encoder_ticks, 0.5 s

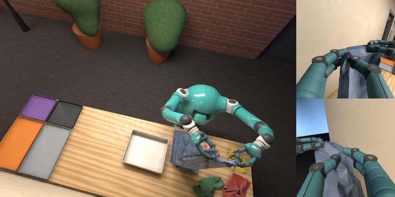R joints 114 49 -33 61 -92 54 -89, 602 -72 1594, 71 70 0, 70 -71 -1, 0, tips 0 -9 146, 12 1 146, -12 7 147. L joints 123 55 -57 60 -72 42 -92, 601 64 1597, 70 -71 0, -71 -70 0, 0, tips 0 8 146, 12 -4 146, -12 -8 147. Torso joints 487. Base. Camera 833 -421 2483, -48 -6 -87, -22 97 5
3347,2603,1670,2737,1004,2661,1036,0,0,-9,146,12,1,146,-12,7,147,3450,2677,1396,2733,1230,2531,1007,0,0,8,146,12,-4,146,-12,-8,147,487,0,0,2048

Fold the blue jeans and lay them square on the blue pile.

3287,2644,1667,2860,980,2635,1111,0,0,20,129,12,-17,135,-12,-16,135,3416,2736,1376,2862,1193,2479,1089,0,0,-21,128,12,15,135,-12,15,135,487,0,0,2048
